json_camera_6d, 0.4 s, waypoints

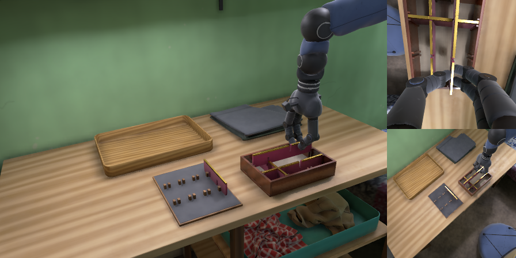R 335 42 1032, 3 88 47, -39 -42 82, 0, tips 0 -10 176, 15 11 177, -15 11 177. Camera 579, -6 -90 -43
{"arm": {"position": [0.335, 0.042, 1.032], "rotation": [-0.921, 0.205, -0.333, -0.390, -0.425, 0.817], "gripper": 0.000, "thumb": [0.000, -0.010, 0.176], "index": [0.015, 0.011, 0.177], "middle": [-0.015, 0.011, 0.177]}}

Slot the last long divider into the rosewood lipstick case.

{"arm": {"position": [0.333, 0.015, 1.020], "rotation": [-0.920, 0.218, -0.327, -0.391, -0.426, 0.816], "gripper": 0.000, "thumb": [0.000, 0.006, 0.168], "index": [0.015, -0.002, 0.172], "middle": [-0.015, -0.003, 0.172]}}
